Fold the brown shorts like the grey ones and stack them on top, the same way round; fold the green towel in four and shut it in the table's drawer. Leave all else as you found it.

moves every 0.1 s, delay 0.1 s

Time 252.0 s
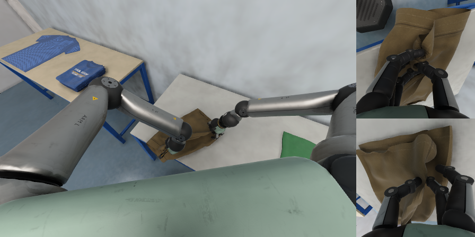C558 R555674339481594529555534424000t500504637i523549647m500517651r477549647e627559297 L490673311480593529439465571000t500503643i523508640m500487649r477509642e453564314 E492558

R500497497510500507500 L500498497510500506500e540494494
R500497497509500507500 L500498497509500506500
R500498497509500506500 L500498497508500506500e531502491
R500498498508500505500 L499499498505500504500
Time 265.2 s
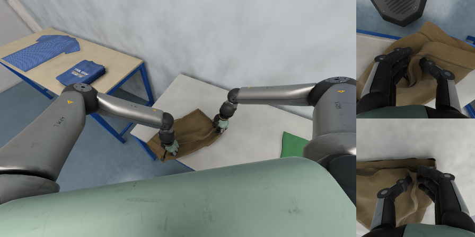C558 R567679344500600500565500424008t500484645i523512647m500510647r477511647e615560310 L488679307500600500408500539016t500517645i523485646m500483646r477488647e426567313 E492558

Rt500505500i500495500m500493499r500495500 Lt500495500i500504500m500504500r500505500
Rt500505500i500495500m500493499r500495500 Lt500495500i500504500m500504500r500505500
Rt500505500i500495500m500494500r500494500 Lt500495500i500504500m500504500r500505500
Rt500506500i500495500m500494499r500494500 Lt500495500i500505500m500505500r500505500
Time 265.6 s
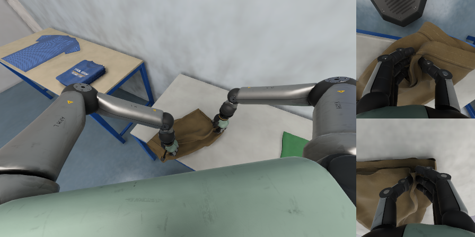C558 R567679344500600500565500424002t500486646i523508647m500506648r477507647e615560310 L488679307500600500408500539010t500513645i523489646m500486647r477493647e426567313 E492558

Rt500502499i500495500r500494500 Lt500494500m500505500r500506500
Ri500494499m500496498 Li500505500m500506499
Rt500515494i500494498m500489496r500494497 Lt500494499i500505500m500507499
Rt500526487i500490495m500484493r500489494 Lt500493499i500505500m500507499
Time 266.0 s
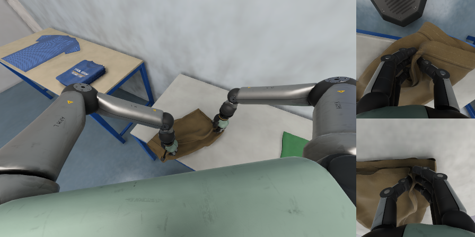C558 R567679344500600500565500424001t500487646i523501646m500505648r477500647e615560310 L488679307500600500408500539004t500510646i523494647m500488648r477498647e426567313 E492558

Rt500533480i500487492m500479489r500486491 Lt500498499i500505500m500507499r500502499
Lt500492496i500503498m500506497r500505498
Rt500530481r500491495 Lt500480489i500509495m500513494r500510495
Rt500527483i500497499r500494497 Lt500470482i500513492m500518491r500515492
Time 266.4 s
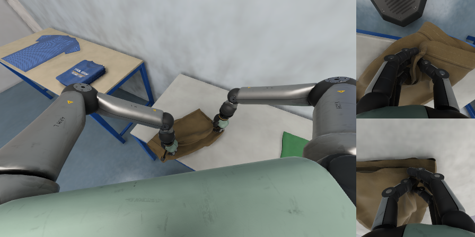C558 R567679344500600500565500424000t500496642i523490639m500512650r477490640e615560310 L488679307500600500408500539002t500508645i523498646m500489648r477501646e426567313 E492558

Rt500523485m500472487 Lt500470481i500514493m500520491r500514492
Rt500520487i500501501r500498499 Li500510495
Li500505498m500524490r500505497
Ri500500499 Lt500478485
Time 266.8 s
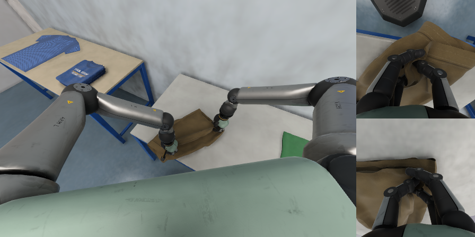C558 R567679344500600500565500424000t500500641i523490640m500514651r477489640e615560310 L488679307500600500408500539000t500499642i523510640m500483649r477511641e426567313 E492558

hold
Ri500499500
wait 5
R500497499501500501500 L500497499500502500500
R500494499503500502500 L499495499500504500500
R501490499504501503500 L499491498500505500500
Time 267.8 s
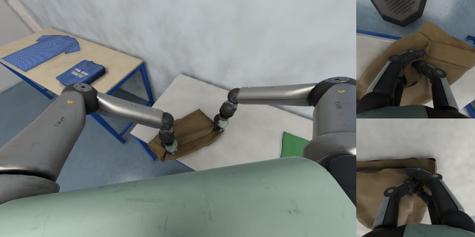C558 R567678344499600501565501424000t500500641i523489640m500514651r477489640e617560309 L489678307500600500409500541000t500499642i523510640m500483649r477511641e426566313 E492558

R501488498504501503500 L499489498500505500500
R501487498504500503500r500498499 L499487498500505500500
R501487499504500503500 L498487497500505500500
R502489499503500503500 L498490497500505500500
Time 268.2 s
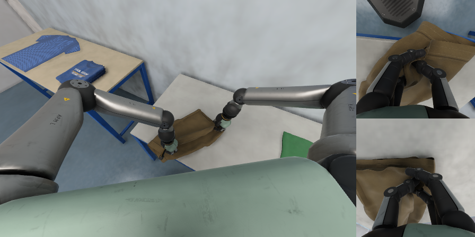C558 R567674344495600507564509424000t500500641i523489640m500514651r477489640e622557304 L488673307500600500412500548000t500499641i523510640m500483649r477511641e425563314 E492558

R502491498503500503500 L498493498500505501500
R502495498504501503500 L498496497500506501500
R503498498505501504500 L498498496500507500500
R504500497506501505500 L498499495501508500500
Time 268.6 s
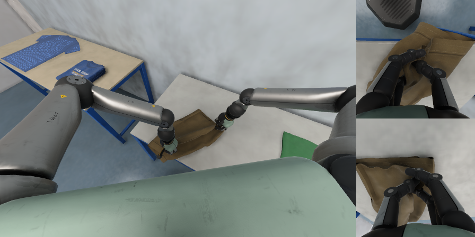C558 R569671344490599513563516424000t500500641i523489640m500514651r477489640e627556298 L488671306500600500417500556000t500499641i523510640m500483649r477511641e425561314 E492558

R504500496506501505500 L498499494501508500500
R505500496506501505500 L498500492500508500500
R505500496506501505500 L498500492500508500500
R505500497506501505500 L499501491500508499500
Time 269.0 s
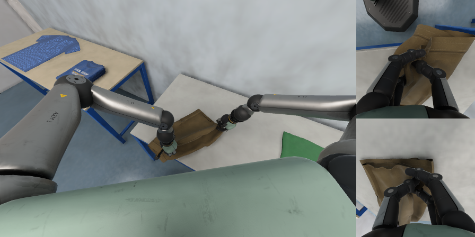C558 R571671343483596521560527425000t500500641i523489640m500514651r477489640e632557290 L487671304499600500425500566000t500498641i523510640m500483649r477511641e426561314 E492558

R507501497506501505500 L498501490500508499500
R507502496506501505500 L497502489500508500500
R507502496505501504500 L497502489500508500500e505498501
R506502496504501503500 L498502491500506500500e504498501
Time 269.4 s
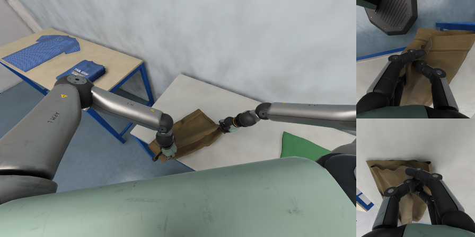C558 R573672342477593530557538427000t500500641i523489640m500514651r477489641e636557282 L487672300500600500433500574000t500498641i523511640m500483649r477510641e426560314 E492558

L498500496e501500500
R502499500
hold
hold
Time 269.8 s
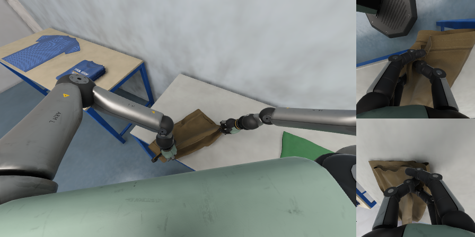C558 R574672341475591532556541428000t500500641i523489640m500514651r477489641e637556281 L487672299500600500436500577000t500498641i523510640m500483649r477510641e427560315 E492558

hold
hold
R501499500i500510503r500509502
Ri500508501r500508501
Ri500508501r500508500
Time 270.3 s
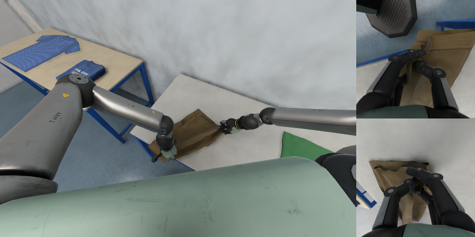C558 R574672341475591532556541428000t500501641i523494641m500514651r477494642e637556281 L487672299500600500436500577000t500498641i523511640m500483649r477510641e427560315 E492558

Ri500510502r500509501
Ri500511503r500510502
Ri500512503r500511503
Ri500512503r500512503
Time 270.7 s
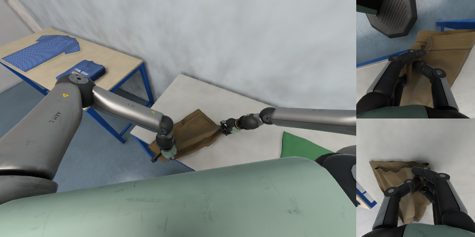C558 R574672342475591532556541428000t500501640i523505643m500514651r477505643e637556281 L487672299500600500436500577000t500498641i523511640m500483649r477510641e427560315 E492558

Ri500512503r500512502
Ri500512502r500512502
Ri500512502r500512502
Ri500512501r500512501
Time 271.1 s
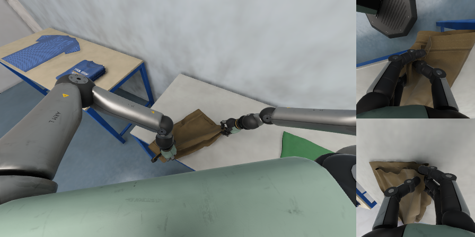C558 R574672342475591532555541428000t500501640i523518646m500514651r477519646e637556281 L487672299500600500436500577000t500498641i523511640m500483649r477510641e427560315 E492558

Ri500512501r500512501
Ri500509500r500509500
Li500491502r500492501
hold
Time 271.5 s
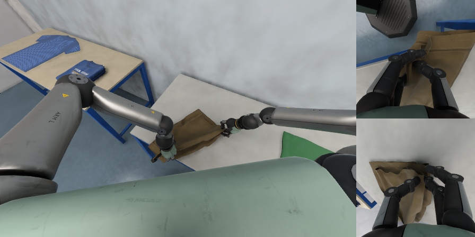C558 R574672342475591532555541428000t500501640i523530647m500514651r477530647e637556281 L487672299500600500436500577000t500498641i523510640m500483649r477509641e426560315 E492558

Li500491502
Li500490503r500491501
Li500489503r500491501
Li500489503r500490501
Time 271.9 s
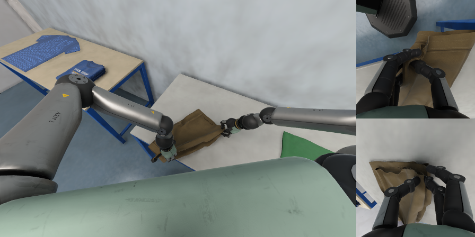C558 R574672342475591532555541428000t500501640i523531646m500514651r477531647e637556281 L487672299500600500436500577000t500496640i523501642m500481650r477500643e426560315 E492558

Li500488503r500489503
Li500488503r500488503
Li500487503r500488502
Li500487503r500488501
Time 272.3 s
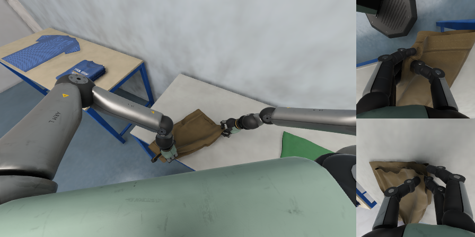C558 R574672342475591532556541428000t500501640i523531646m500514651r477531647e637556281 L487672299500600500436500577000t500493638i523490644m500480650r477485646e426560315 E492558

Li500487502r500488501
Li500487502r500488501
Li500488501r500491501
Li500490501r500494500
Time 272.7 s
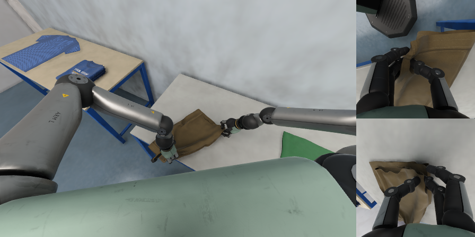C558 R574672342475591532556541428000t500501640i523531646m500514651r477531647e637556281 L487672299500600500436500577000t500492638i523475646m500480650r477472647e426560315 E492558

Li500494500
hold
hold
hold
R498492500 L498495500
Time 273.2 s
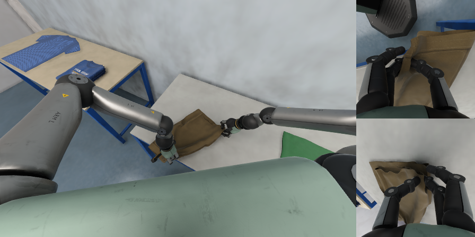C558 R574672342475591532556541428000t500501640i523531646m500514651r477531647e637556281 L487672299500600500436500577000t500493638i523469647m500480650r477469647e426560315 E492558

R496484502499500499500 L497491502501500500500
R495480504 L496488503
R494479504499499499500 L496488503501500501500
R494478505498500498500 L495486505
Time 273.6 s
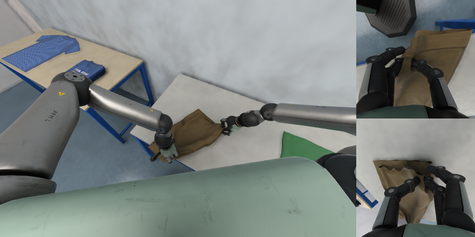C558 R573666343476592531556540427000t500502640i523531646m500514651r477531647e638554281 L486668300500600501436499577000t500493638i523469647m500480650r477469647e425557315 E492558

R493476506498500498500 L495485505
R491474509498500498500e496492511 L494485505501501501500
R491475509e495491512 L493485506
R490474510498500499500 L493484507501500501500
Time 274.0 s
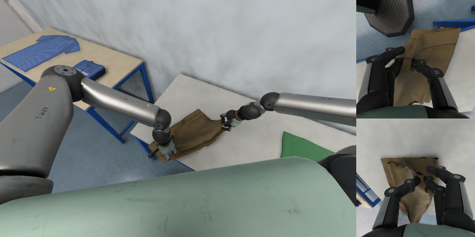C558 R570657346478593529557536426000t500502640i523531646m500514651r477531647e637552283 L484663302499600502436498577000t500492638i523469647m500480650r477469647e424553315 E492558

R489474510497500498500 L493484508
R487474512498500498500 L492485508502500500500
R487475514498500498500 L491485509502500501500
R486476515497500498500 L491485510
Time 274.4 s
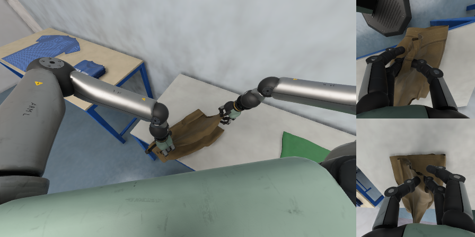C558 R565645352480595526558533425000t500502640i523531646m500514651r477531647e633548291 L480656307498600504436495577000t500493638i523469647m500480650r477469647e420546314 E492558

R486477515497500498500 L491486510501500501500
R485477517498500498500 L490487511
R483477519498500498500 L489486512501500500500
R482479521498500497500 L488487512501500500500
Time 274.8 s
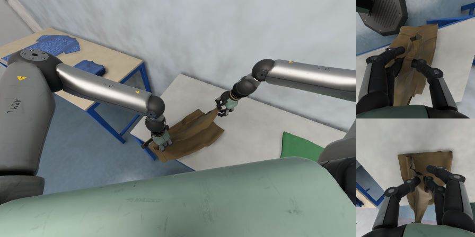C558 R559635359483596522559528424000t500502640i523531646m500514651r477531647e626544300 L477650312496600505436494577000t500492638i523469647m500480650r477469647e415541313 E492558

R481481521497500497500e475487527 L488488512501500501500e493487497
R481483521497500498500e472487527 L489489513501500501500
R481484522498500498500 L489490513
R482487521498500498500 L489492512501500500500
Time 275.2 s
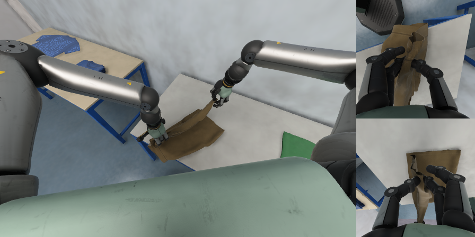C558 R552628369486597518560522423000t500502640i523531646m500514651r477531647e615539311 L472645318495600506436492577000t500492638i523469647m500479650r477469647e412536311 E492558

R482490519498500498500 L489494512
R483492518498500498500 L489495512501500501500
R483493518 L490496511501500501500
R484494517499500499500 L490496510
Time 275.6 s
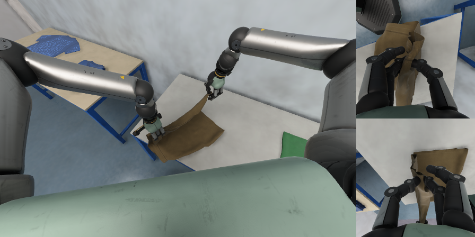C558 R545624378489598514560518422000t500502640i523531646m500514651r477531647e604537319 L468643324495600508437491577000t500493638i523469647m500480650r477469647e409534310 E492558

R485495516499500498500e470490515 L491496510501500500500
R486495515499500498500e471489513 L491497509
R487495514499500499500e474494511 L492498508
R488497512499500499500e473497511 L493498507
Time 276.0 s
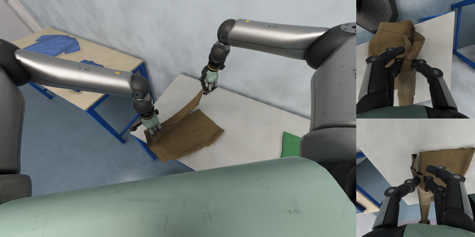C558 R539622386491599512561515422000t500502640i523531646m500514651r477531647e593533325 L464641329495600508436490577000t500492638i523469647m500479651r477469647e406533308 E492558

R490498510499500499500 L494499506501500501500
R495499505 L496499503
hold
hold
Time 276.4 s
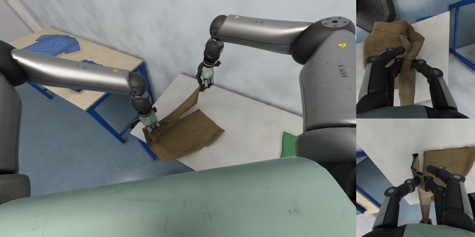C558 R535622390492599510561513422000t500502640i523531646m500514651r477531647e588533327 L462641331494599509436489576000t500493638i523469647m500480650r477469647e406533308 E492558

hold
hold
hold
hold
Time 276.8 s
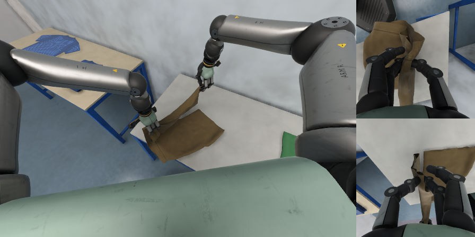C558 R535622390491599511561514422000t500502640i523531646m500514651r477531647e588533327 L462641331494599509436489576000t500493638i523469647m500480650r477469647e405533308 E492558

hold
hold
hold
hold
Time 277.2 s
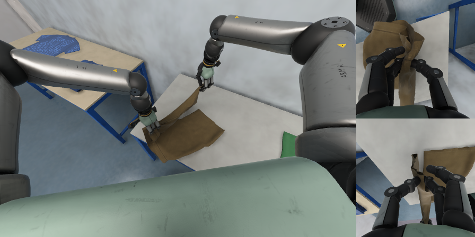C558 R535622390492599511561514422000t500502640i523531646m500514651r477531647e588533327 L462641331494599509436489576000t500492638i523469647m500479651r477469647e405533308 E492558

hold
hold
hold
hold
hold
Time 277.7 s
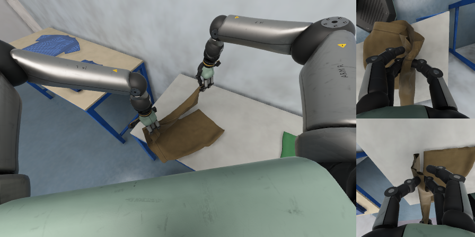C558 R535622390492599511561514422000t500502640i523531646m500514651r477531647e588533327 L462641331494599509437489576000t500493638i523469647m500480650r477469647e405533308 E492558

hold
hold
hold
hold
hold
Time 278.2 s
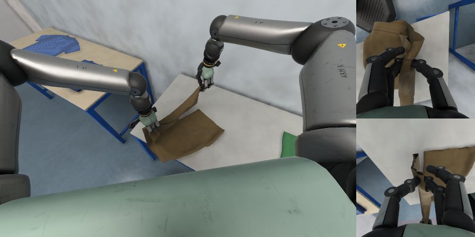C558 R535622390492599511561514422000t500502640i523531646m500514651r477531647e588533327 L462641331494599509437489576000t500492638i523469647m500479651r477469647e405533308 E492558

hold
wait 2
R500499498 L500499498
R501500497
R502501495 L501500498
